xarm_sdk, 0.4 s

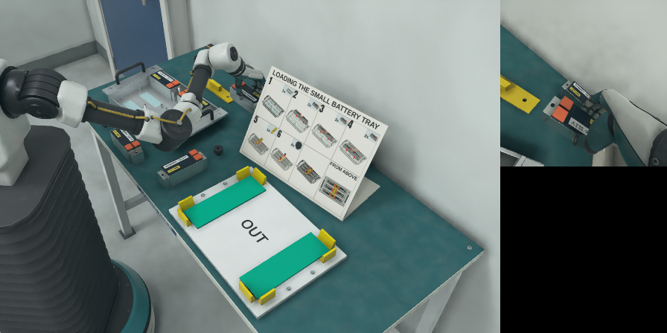R 476 -641 101, 0 0 -100, 71 -71 0, 42, tips 16 18 124, 21 75 126, 3 75 126, -12 75 121, -28 71 109. Base. Camera -915 -766 1104, 71 6 -70, 8 -100 -1
arm.set_servo_cartesian([475.6, -640.6, 100.6, 179.9, 0.1, 44.8])
arm.set_gripper_position(373)
arm.move_thumb(15.7, 17.8, 124.3)
arm.move_index(20.8, 74.8, 125.5)
arm.move_middle(3.5, 75.0, 125.6)
arm.move_ring(-12.3, 75.1, 121.4)
arm.move_little(-27.9, 71.1, 109.4)
base.move(0.0, 0.0, 0.0)

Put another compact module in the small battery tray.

arm.set_servo_cartesian([485.9, -597.4, 162.2, 180.4, -0.2, 45.8])
arm.set_gripper_position(242)
arm.move_thumb(17.2, 49.5, 115.1)
arm.move_index(20.5, 56.9, 121.5)
arm.move_middle(3.9, 64.7, 123.0)
arm.move_ring(-11.9, 71.6, 120.7)
arm.move_little(-27.8, 70.6, 109.4)
base.move(-0.1, -0.1, 0.0)
